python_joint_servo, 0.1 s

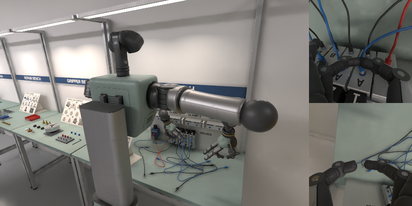R joints 86 113 -101 135 -74 -9 -1, 251 -472 219, 8 3 -100, -35 94 0, 11, tips 0 -15 129, 23 103 129, 0 14 130, -23 103 129. L joints 68 14 -95 88 -57 -26 59, 513 -68 107, 21 -27 -94, 11 96 -25, 0, tips 0 8 129, 23 -78 145, 0 -5 131, -23 -77 145. Torso joints 923. Base. Camera -587 -534 793, 83 47 -31, 48 -87 -5
right.servo_j([1.506, 1.964, -1.765, 2.348, -1.284, -0.161, -0.009])
right.gripper.move(0.011)
right.move_thumb(0.000, -0.015, 0.129)
right.move_index(0.023, 0.103, 0.129)
right.move_middle(0.000, 0.014, 0.130)
right.move_ring(-0.023, 0.103, 0.129)
left.servo_j([1.194, 0.248, -1.665, 1.535, -1.003, -0.456, 1.036])
left.gripper.move(0.000)
left.move_thumb(0.000, 0.008, 0.129)
left.move_index(0.023, -0.078, 0.145)
left.move_middle(0.000, -0.005, 0.131)
left.move_ring(-0.023, -0.077, 0.145)
torso.move(0.923)
base.move(0.000, 0.000, 0.000)

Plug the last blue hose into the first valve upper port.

right.servo_j([1.506, 1.952, -1.768, 2.339, -1.282, -0.161, -0.007])
left.servo_j([1.206, 0.233, -1.666, 1.472, -0.984, -0.426, 1.001])
left.move_thumb(0.000, -0.004, 0.121)
left.move_index(0.023, -0.077, 0.145)
left.move_middle(0.000, 0.015, 0.117)
